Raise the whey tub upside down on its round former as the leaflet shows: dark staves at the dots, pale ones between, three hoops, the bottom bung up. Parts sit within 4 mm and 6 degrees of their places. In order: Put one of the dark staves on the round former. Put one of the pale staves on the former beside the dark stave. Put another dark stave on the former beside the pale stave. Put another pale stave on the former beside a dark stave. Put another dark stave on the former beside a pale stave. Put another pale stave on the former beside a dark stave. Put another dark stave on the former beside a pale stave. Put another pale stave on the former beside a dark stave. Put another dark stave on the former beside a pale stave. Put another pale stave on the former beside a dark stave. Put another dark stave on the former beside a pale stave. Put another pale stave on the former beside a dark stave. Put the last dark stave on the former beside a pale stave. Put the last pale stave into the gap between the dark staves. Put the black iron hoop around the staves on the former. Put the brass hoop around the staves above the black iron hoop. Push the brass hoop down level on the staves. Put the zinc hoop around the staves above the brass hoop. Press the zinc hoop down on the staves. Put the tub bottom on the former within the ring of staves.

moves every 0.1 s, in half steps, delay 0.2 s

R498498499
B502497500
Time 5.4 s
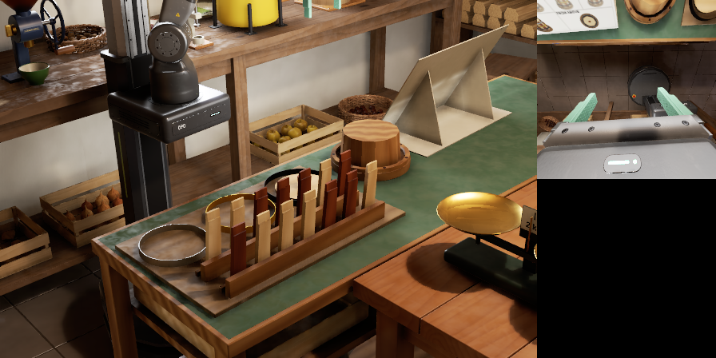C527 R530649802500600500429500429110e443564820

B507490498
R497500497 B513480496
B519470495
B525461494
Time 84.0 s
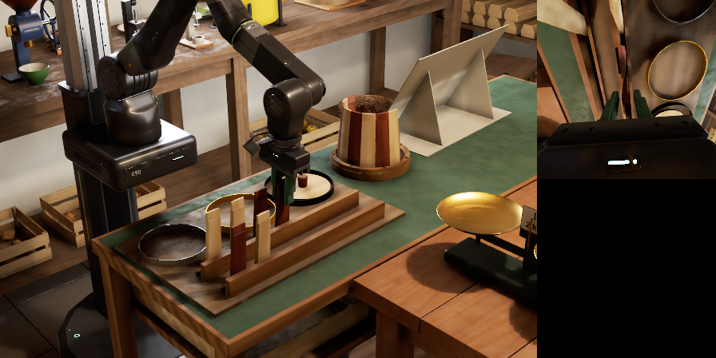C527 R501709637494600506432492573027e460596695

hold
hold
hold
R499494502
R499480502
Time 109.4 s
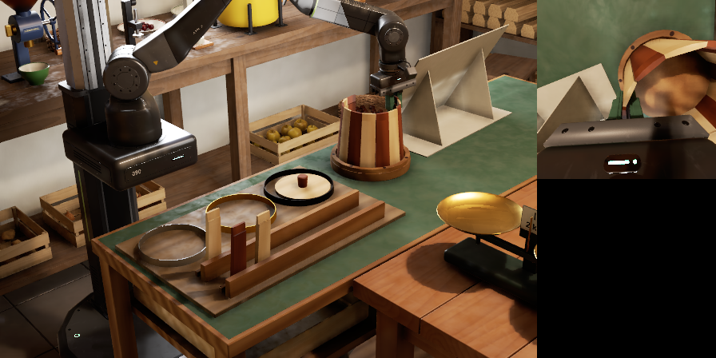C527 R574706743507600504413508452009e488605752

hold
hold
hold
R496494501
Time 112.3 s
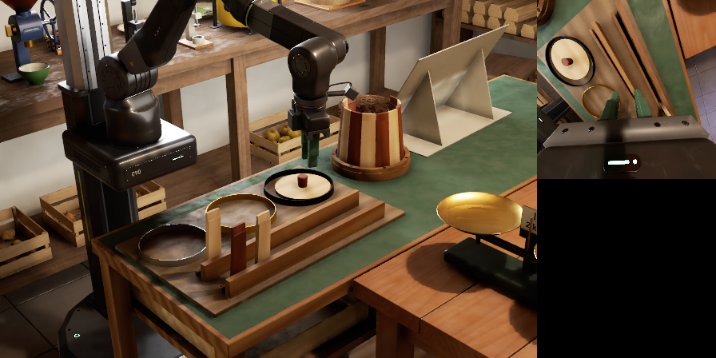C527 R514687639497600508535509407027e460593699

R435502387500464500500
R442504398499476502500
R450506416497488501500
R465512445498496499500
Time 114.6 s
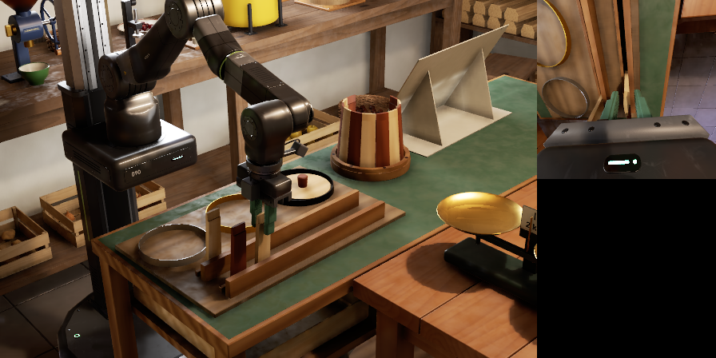C527 R491707600494600507568509427027e456613674

hold
hold
hold
hold
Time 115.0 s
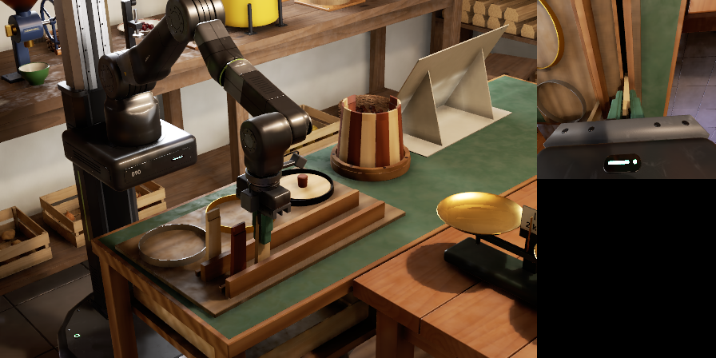C527 R491710601495600506568508427009e456614674

R499494502
R499480502
R501462503
R502436507
R505418515
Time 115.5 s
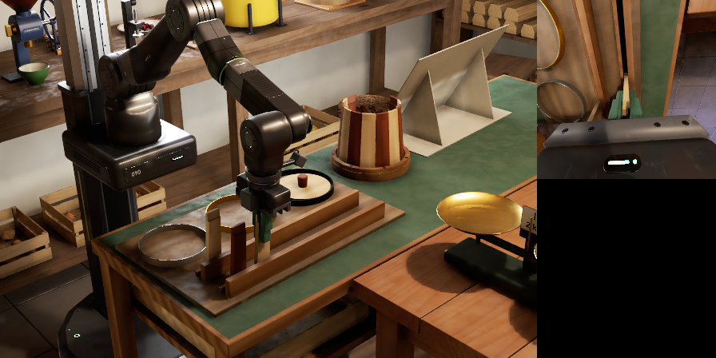C527 R491707601495600506568508427009e456612674

R516422538502502501500
R528440563502506501500
R541454592500512500500
R549460612500516500500
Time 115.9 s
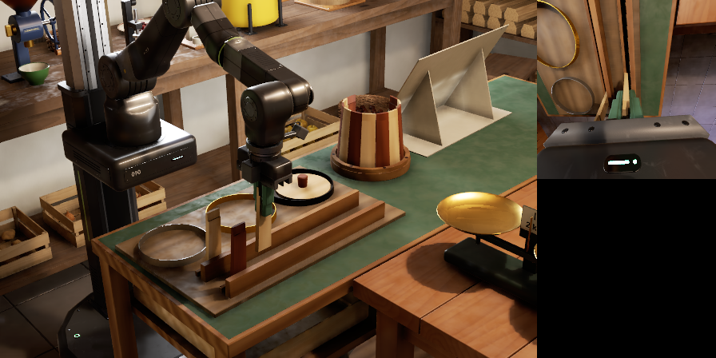C527 R493692606495600506567508426009e455603682

R554462620500522500500
R554464620500528500500
R555466618502532501500
R555464618502534501500
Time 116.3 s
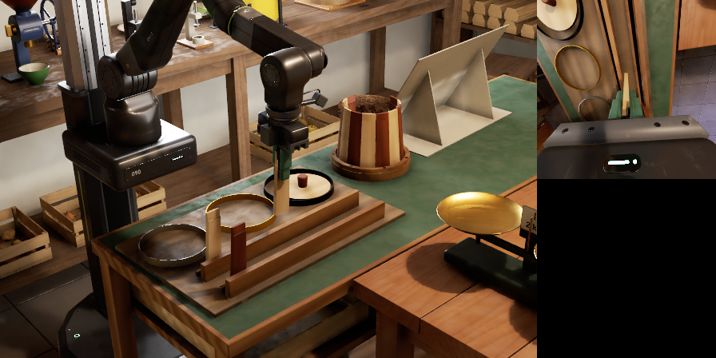C527 R504684629495600506556508418009e456591698

R554464620500534500500
R552464619500532500500
R552464619503532499500
R553464617503534499500
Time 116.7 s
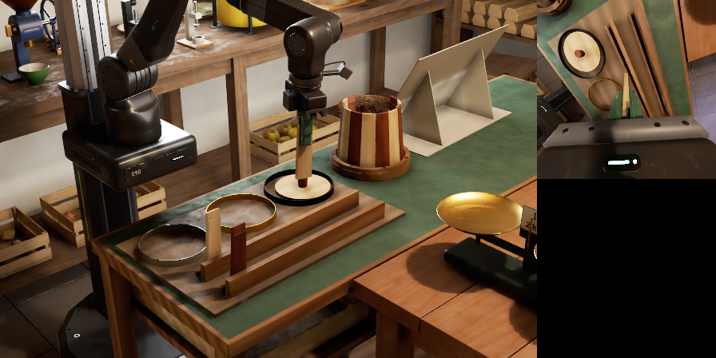C527 R516677655497600507534508406009e456583713

R553464617500534500500
R555464618500532500500
R554464620501532498500
R553464617501534498500
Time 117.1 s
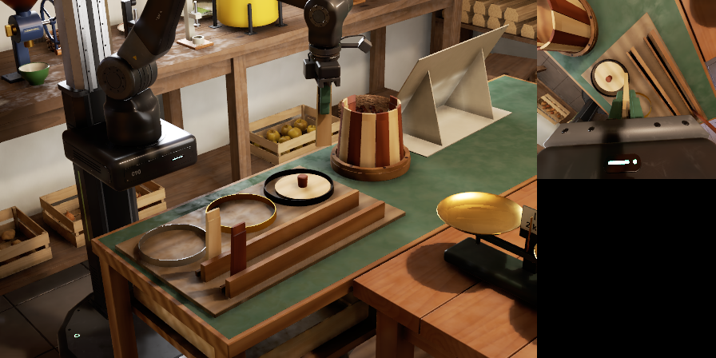C527 R528669680498600507510507401009e456579726

R553464617501534498500
R553464617503534499500
R553464617502534501500
R553466617500532500500
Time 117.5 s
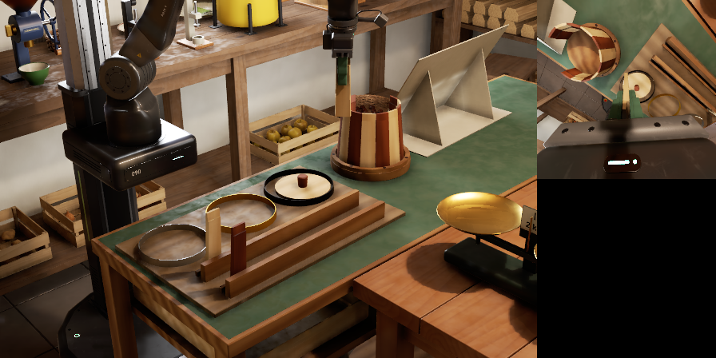C527 R540662706501600507485507401009e457578737

R554474615501532498500
R552486613501532498500
R551508604503528499500
R551532593501526498500
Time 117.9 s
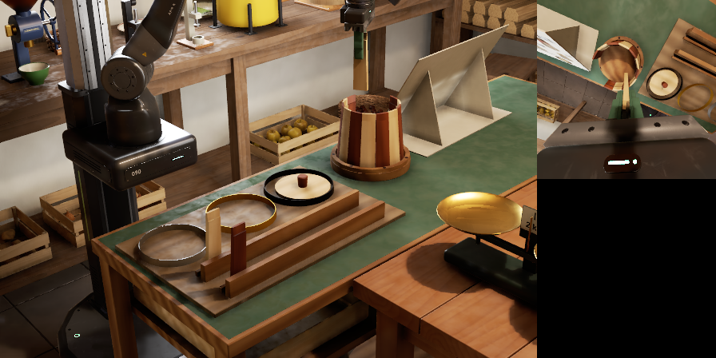C527 R552656731503600507461508408009e462581747

R547558570501522498500
R540578549500516500500
R529590526502510501500
R521594512501506498500
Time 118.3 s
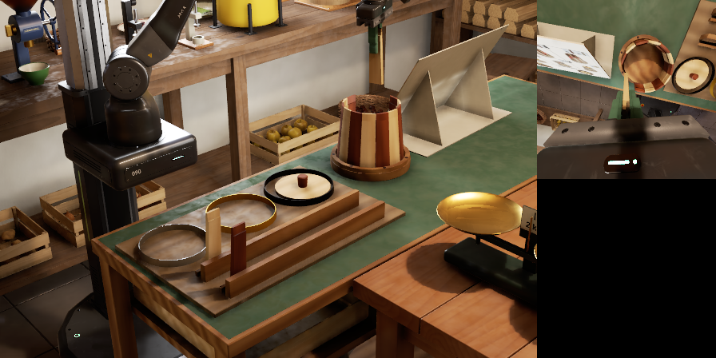C527 R563665749504600506446508416009e472588754

R515592501
R510584495
R505566493
R502546494
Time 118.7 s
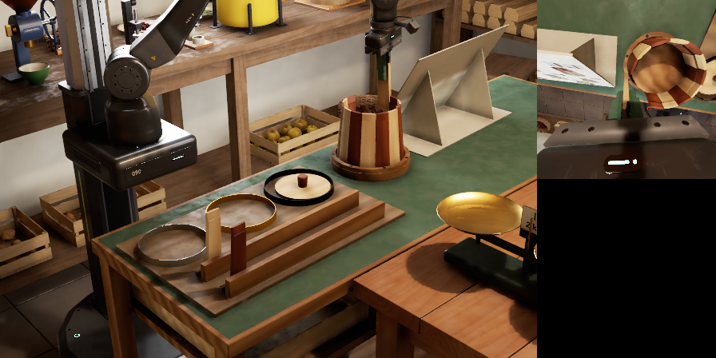C527 R568685752504600506442508419009e479596755

R501520496
R498506499
hold
hold
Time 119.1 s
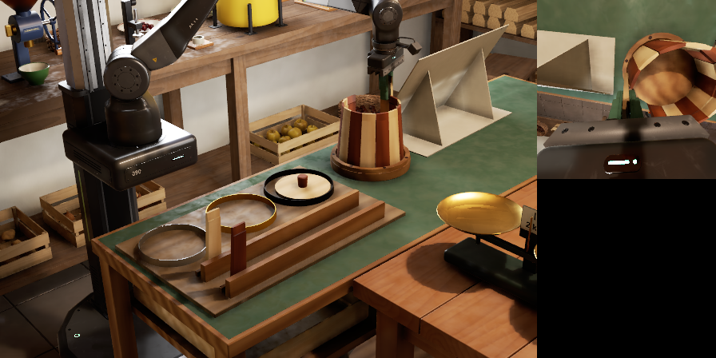C527 R569694751505600506442508419009e482598755

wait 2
R496496499
hold
R496496499
R496498499
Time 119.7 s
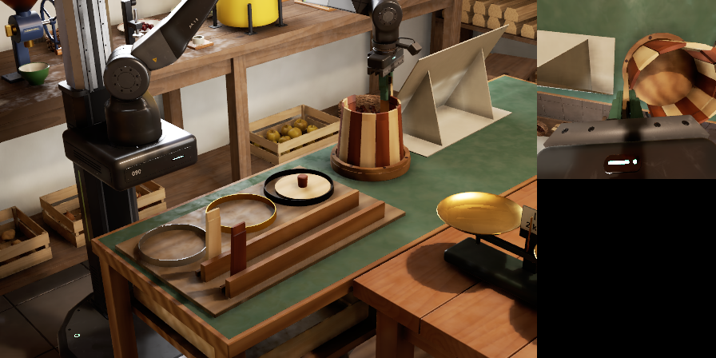C527 R569694751505600506442508419009e481598755

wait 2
R496514499
R495532496
R495542496
R495538496501500498500
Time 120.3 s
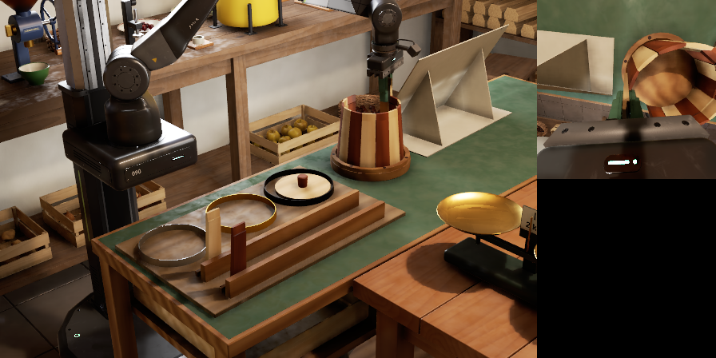C527 R569697750504600506442508419009e482599755

R496530499
R496524499
R497516501
R496508501500500500518
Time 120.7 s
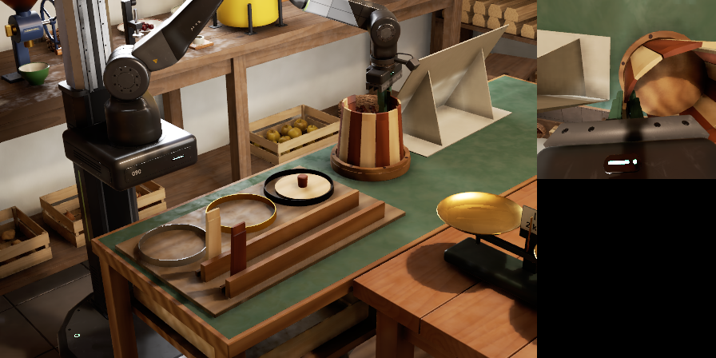C527 R568705750505600507442508419009e484601755

hold
R498498499
hold
hold
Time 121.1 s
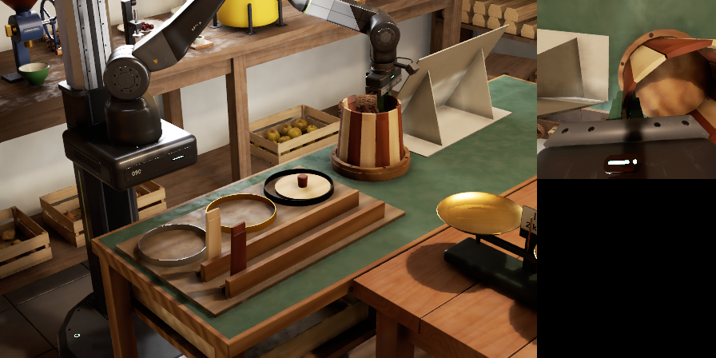C527 R568706750505600507442508419009e485602755

hold
R497494501
R496480499
R494462498
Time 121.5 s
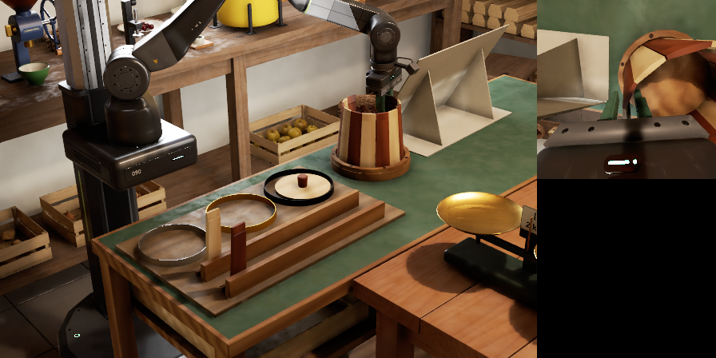C527 R568706750505600507442508419027e485602755

R493434495
R492414493
R487416483
R479434469500498500500
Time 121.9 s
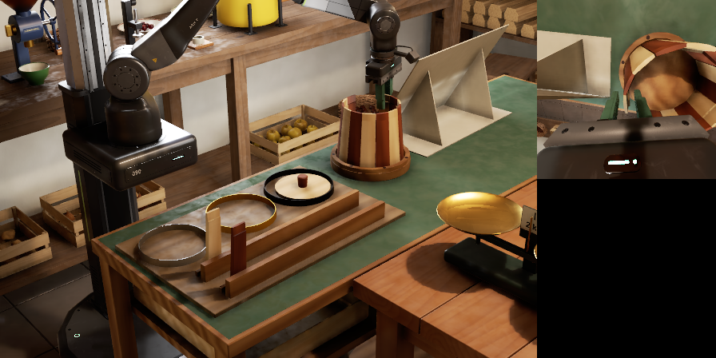C527 R568693749505600507442508419027e480596754

R467460445500494500500
R455482420500490500500
R443496400500484500500
R438500390500478500500
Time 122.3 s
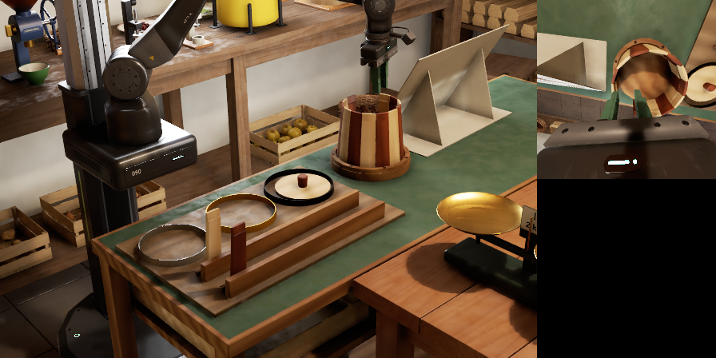C527 R561684737505600507446509416027e474590748

R436502385499472502500
R434502384499466502500
R434502384500466500500
R434502384500466500500
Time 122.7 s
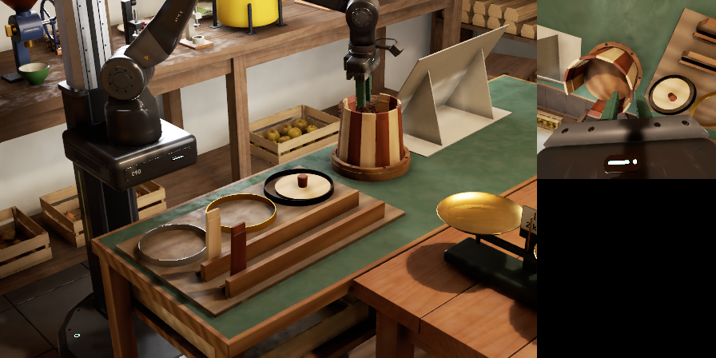C527 R548685713503600508464509407027e468585737

R434502384500466500500
R433502386498466499500
R433502386497466501500
R434502384499464502500
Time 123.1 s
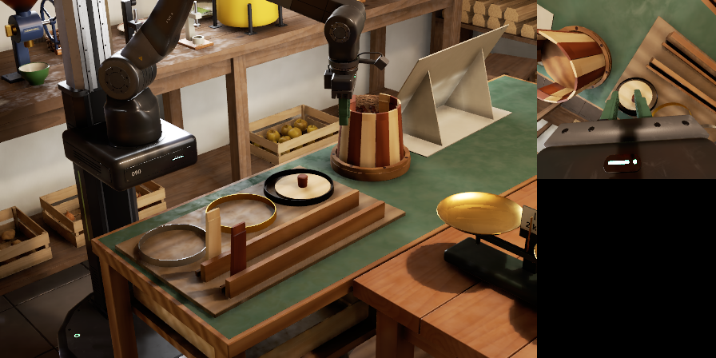C527 R535685688502600509489509401027e463584725

R436504385500466500500
R436502385498466499500
R434500384498466499500
R434502384499466502500
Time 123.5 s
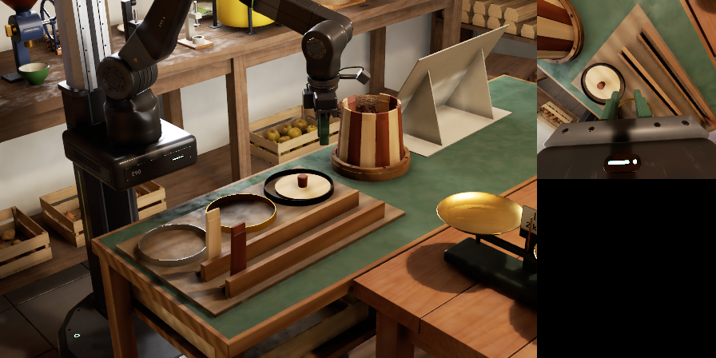C527 R521686663499600509514509401027e459586713

R434504384499466502500
R436504385498464499500
R436502385498466499500
R436502385498466499500
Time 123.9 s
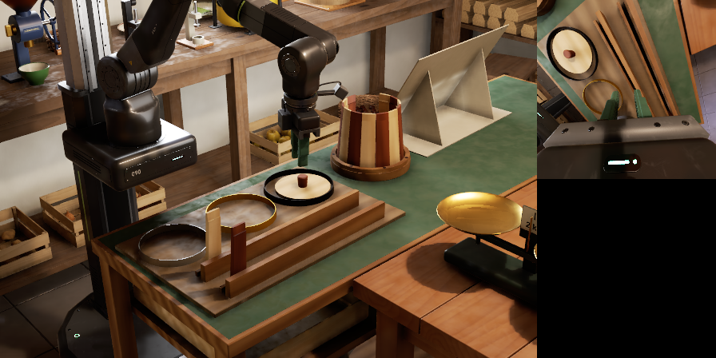C527 R507687637497600508539509409027e457591699

R436502385500466500500
R435502387500470500500
R435504387498476499500
R438502390498482499500
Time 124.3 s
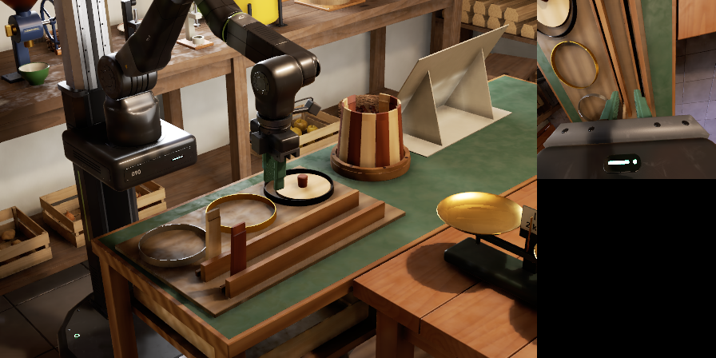C527 R493688612495600508560509421027e453599684

R447502406497488501500
R458504427
R475512457
R486518480500500500500
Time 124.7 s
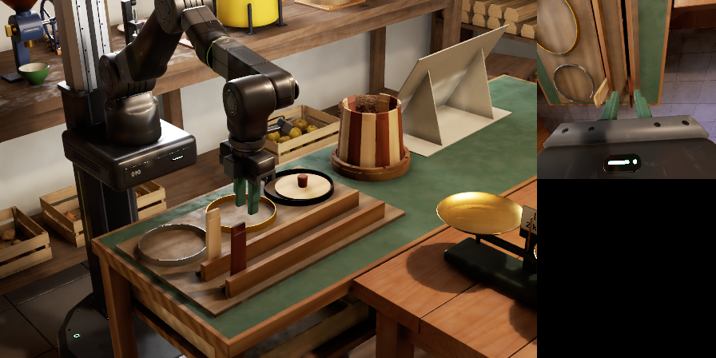C527 R482689591494600506568509427027e450611671

R493514495
R497504501
hold
hold
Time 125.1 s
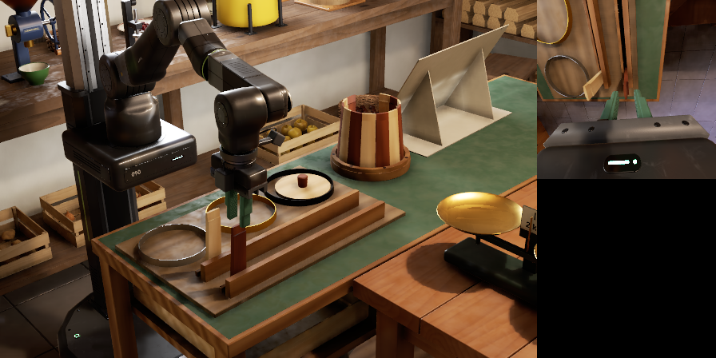C527 R480692588494600507568509427027e450614669

hold
hold
R501498504
R502498505
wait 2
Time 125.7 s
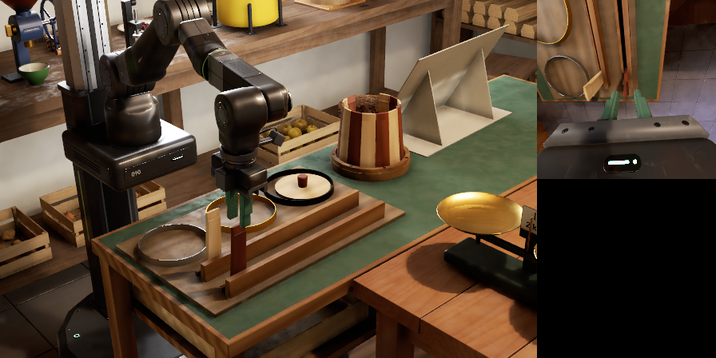C527 R480692589494600507568509427027e450614669

hold
R497516503
R492536504498500499500
R492560505
R493570506
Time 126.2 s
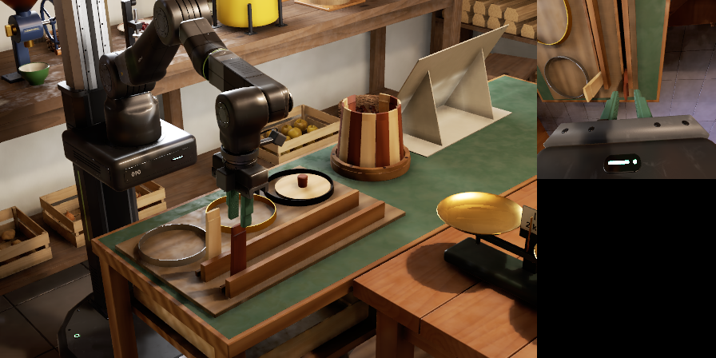C527 R481693589494600506568509427027e450614669

R495564507
R498544506500500500473
R498522506
hold
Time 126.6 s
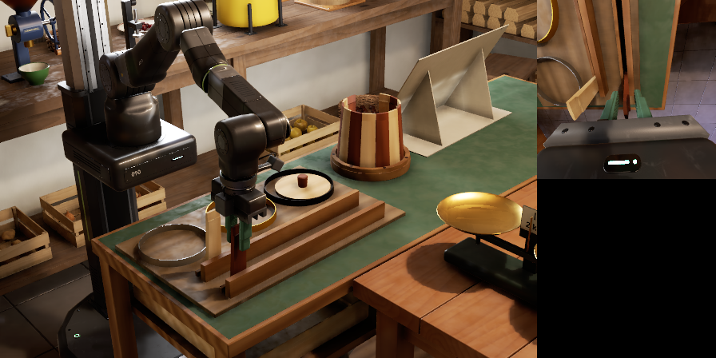C527 R479708590494600506568508427027e451617667

hold
hold
R499498502
R499496502
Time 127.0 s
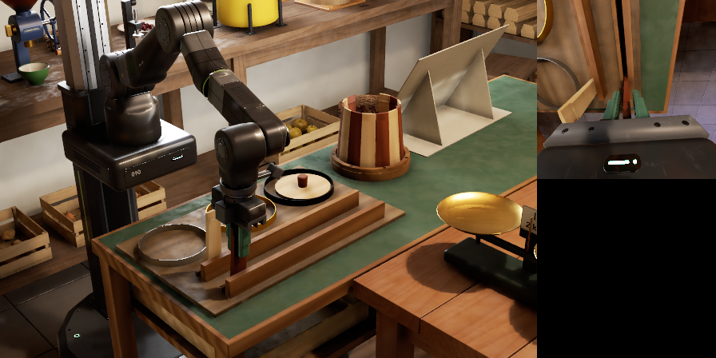C527 R479710590495600506568508427009e451618667

R499482502
R499462502
R501438504
R504422512
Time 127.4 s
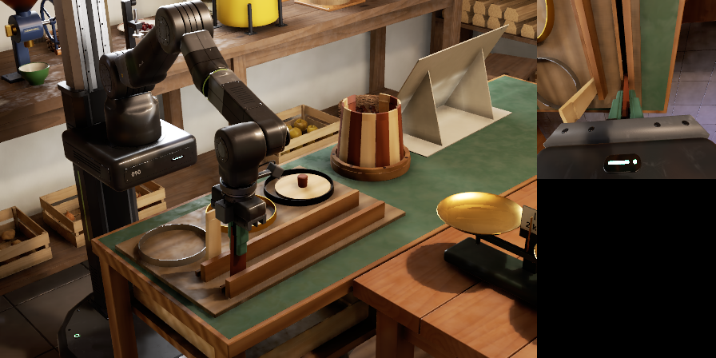C527 R479708590494600506568508427009e451616668

R515424533
R526440556500502500500
R538454582500506500500
R548464603500508500500
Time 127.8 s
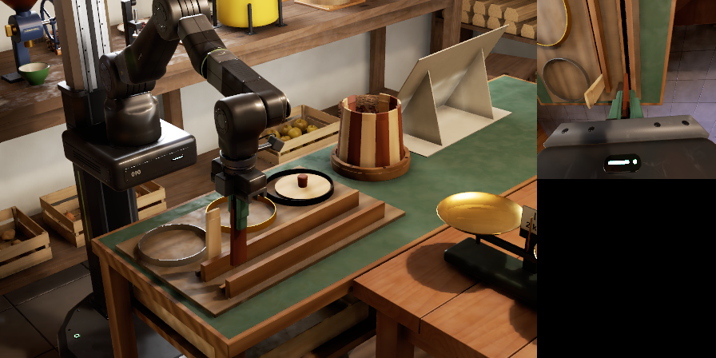C527 R481693594495600506568508427009e450607675

R554468614500512500500
R555470616500514500500
R554470615502516501500
R554468615502520501500
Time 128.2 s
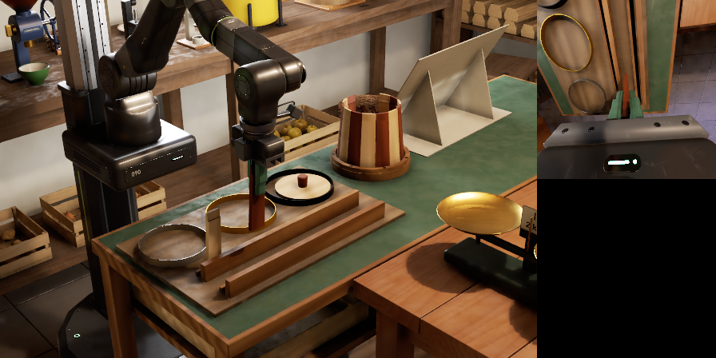C527 R492685616495600506562507422009e452593690

R554468615500520500500
R554468615500520500500
R554468614501520498500
R552468613503520499500
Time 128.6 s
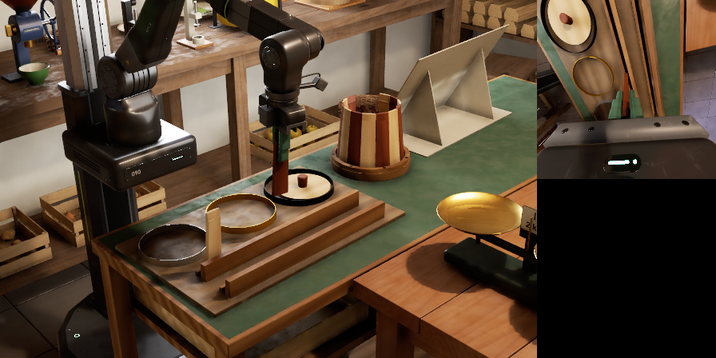C527 R504679641496600506550508414009e452584706

R552470615502518501500
R554470614500518500500
R554468614501520498500
R552468613501520498500
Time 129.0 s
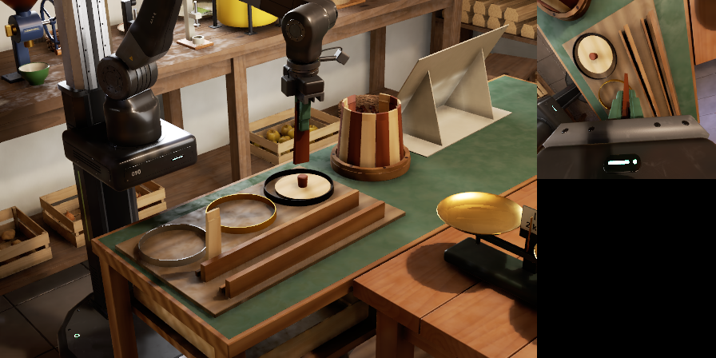C527 R515673665496600507537508408009e452579719

R552468613502520501500
R552470613502520501500
R552470613501518498500
R552468615501518498500
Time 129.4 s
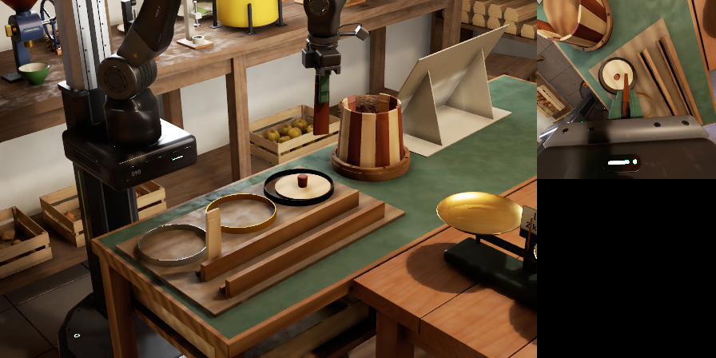C527 R527666690497600507523508403009e453577730

R552468615501520498500
R552470613503520499500
R552470613502520501500
R552472613500520500500
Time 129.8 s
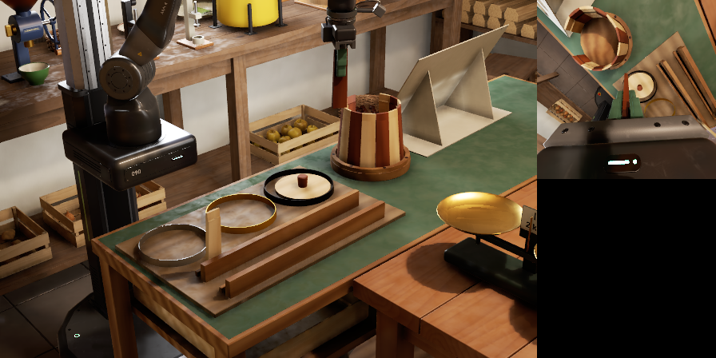C527 R538661711499600507510507401009e455576738

R551480610501518498500
R551492606501518498500
R548516596501516498500
R541542585503512499500
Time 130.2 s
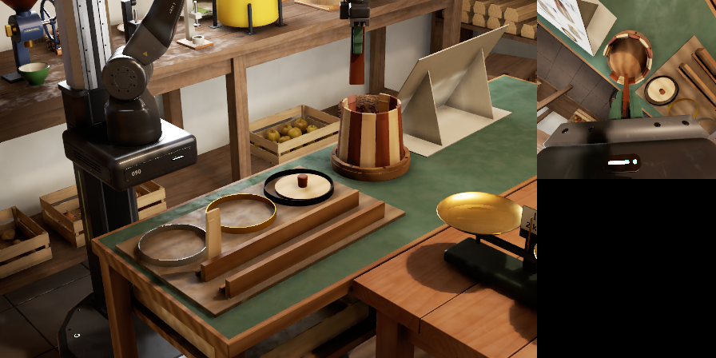C527 R551655739500600507494507400009e462580750

R530566562503510499500
R520582537500508500500
R511590517
R505592504501502498500
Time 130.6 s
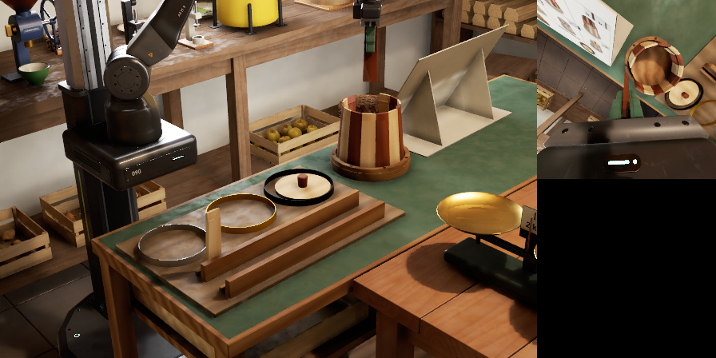C527 R560666755501600508485508401009e470587756

R500588494
R496580488
R495562490
R496542492
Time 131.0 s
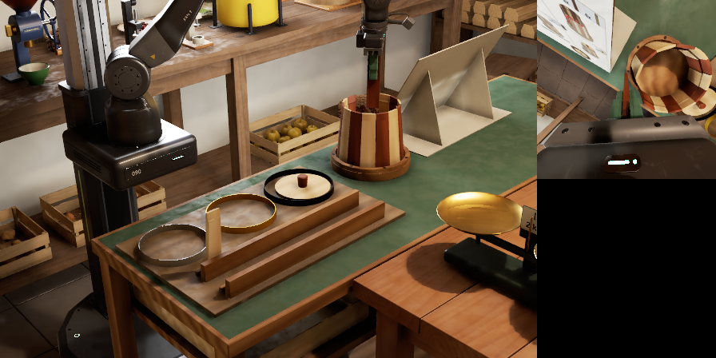C527 R561686756501600508484508402009e475592756

R497520497
R496506499
hold
hold
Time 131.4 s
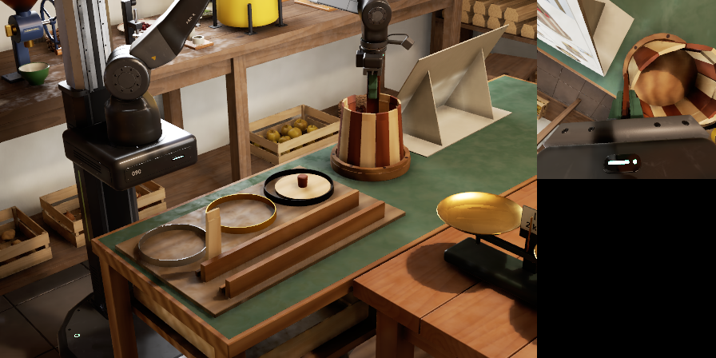C527 R561694754501600508484508402009e477594756

hold
hold
hold
R496498499
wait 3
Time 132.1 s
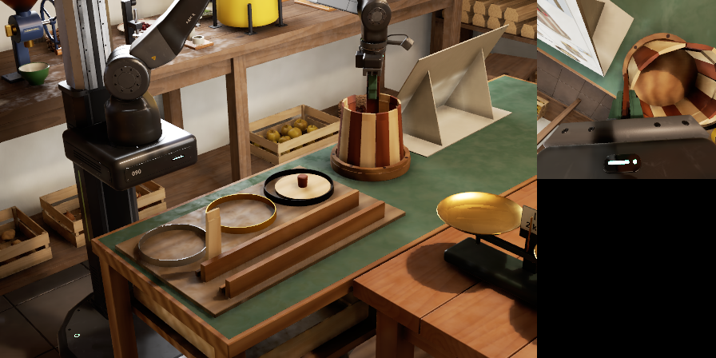C527 R561694754502600508484508402009e477593756

R497512497
R498530495
R498538495500502500500
R498538495
R495532496
